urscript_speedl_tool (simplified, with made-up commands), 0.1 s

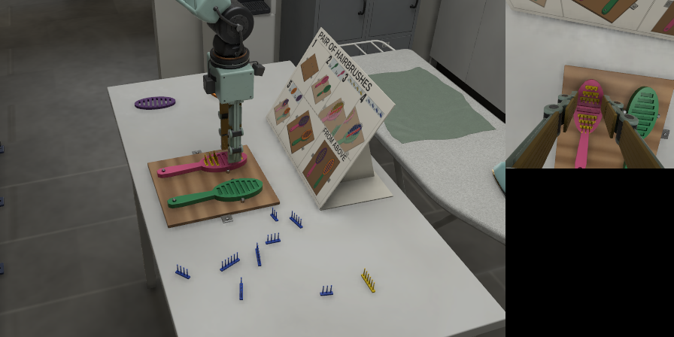R -46 841 1208, 0 100 0, 32 0 -95, 49. Base. Camera 1779, 1 60 80, 100 -1 0

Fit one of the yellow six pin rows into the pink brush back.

speedl(in_tool([0.023, 0.096, -0.119, 0.00, 0.00, 0.00]), a=5)
rq_move(183)
set_base([0.000, 0.000, 0.00])
